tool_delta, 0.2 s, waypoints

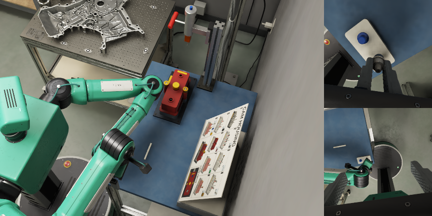R -117 1148 397, 0 100 0, -34 0 -94, 110. L -230 1619 555, 0 100 -1, 43 -1 -90, 17. Base. Camera 1672, 1 88 48, 100 -1 0

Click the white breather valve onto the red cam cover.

R500500500 L530484469500500493483 B500500500
